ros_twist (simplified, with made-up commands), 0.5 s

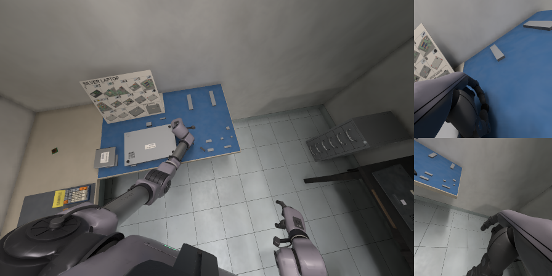R 231 -330 978, 0 0 -100, 100 0 0, 56, tips 15 -2 124, 25 95 126, 5 44 74, -11 40 66, -27 38 60. L 557 324 817, 2 2 -100, -75 -67 -3, 4, tips 15 -31 109, 22 -57 110, 5 -43 67, -11 -40 59, -27 -38 54. Base. Head 19 69. Camera 213 18 1710, 34 12 -93, 32 -95 0

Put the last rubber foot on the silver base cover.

right_twist: {linear: {x: 0.000, y: 0.000, z: 0.000}, angular: {x: 0.00, y: 0.00, z: 0.00}}
right_gripper: {position: 0.056}
right_thumb: {thumb_x: 0.000, thumb_y: 0.000, thumb_z: 0.000}
right_index: {index_x: 0.000, index_y: 0.000, index_z: 0.000}
right_middle: {middle_x: 0.000, middle_y: 0.000, middle_z: 0.000}
right_ring: {ring_x: 0.000, ring_y: 0.000, ring_z: 0.000}
right_little: {little_x: 0.000, little_y: 0.000, little_z: 0.000}
left_twist: {linear: {x: 0.000, y: 0.000, z: 0.032}, angular: {x: 0.00, y: 0.00, z: 0.00}}
left_gripper: {position: 0.000}
left_thumb: {thumb_x: 0.000, thumb_y: 0.000, thumb_z: 0.000}
left_index: {index_x: 0.000, index_y: 0.000, index_z: 0.000}
left_middle: {middle_x: 0.000, middle_y: -0.002, middle_z: -0.007}
left_ring: {ring_x: 0.000, ring_y: -0.002, ring_z: -0.003}
left_little: {little_x: 0.000, little_y: -0.004, little_z: -0.006}
cmd_vel: {linear: {x: 0.000, y: 0.000}, angular: {z: 0.000}}
head: {pan: 0.00, tilt: 0.00}
